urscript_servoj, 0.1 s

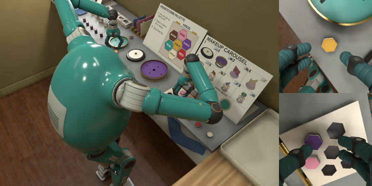R joints 72 55 -51 113 81 -99 -93, 420 -159 851, -9 3 -100, -94 32 9, 37, tips 0 -28 146, 12 26 147, -12 26 147. L joints 56 107 -59 120 -85 65 -1, 351 438 855, -2 1 -100, 84 -54 -2, 42, tips 0 30 145, 12 -29 147, -12 -29 146. Torso joints 442. Base. Camera -300 -773 1850, 39 56 -73, 81 -58 -1
servoj([1.2494, 0.9528, -0.8893, 1.9645, 1.4064, -1.7241, -1.6155]) # right
rq_move(180) # right
set_thumb([0.000, -0.028, 0.146]) # right
set_index([0.012, 0.026, 0.147]) # right
set_middle([-0.012, 0.026, 0.147]) # right
servoj([0.9823, 1.8740, -1.0279, 2.0936, -1.4867, 1.1349, -0.0239]) # left
rq_move(170) # left
set_thumb([0.000, 0.030, 0.145]) # left
set_index([0.012, -0.029, 0.147]) # left
set_middle([-0.012, -0.029, 0.146]) # left
set_torso([0.442])
set_base([0.000, 0.000, 0.0000])

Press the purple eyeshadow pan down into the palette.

servoj([1.2341, 0.9511, -0.8925, 1.9704, 1.4088, -1.7177, -1.6102]) # right
rq_move(179) # right
